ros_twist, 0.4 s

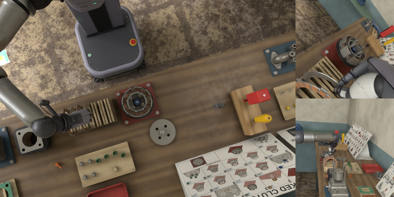R 515 -138 115, -1 1 -100, 0 100 1, 0, tips 13 34 104, 14 45 105, 5 37 56, -8 34 51. Base. Camera 630 71 1122, -11 3 -99, 30 96 0

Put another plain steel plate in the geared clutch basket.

twist: {linear: {x: 0.000, y: 0.001, z: 0.051}, angular: {x: 0.00, y: 0.00, z: 0.00}}
gripper: {position: 0.000}
thumb: {thumb_x: 0.000, thumb_y: 0.000, thumb_z: 0.000}
index: {index_x: 0.000, index_y: 0.000, index_z: 0.000}
middle: {middle_x: 0.000, middle_y: 0.000, middle_z: 0.000}
ring: {ring_x: 0.000, ring_y: 0.001, ring_z: -0.003}
cmd_vel: {linear: {x: 0.000, y: 0.000}, angular: {z: 0.000}}
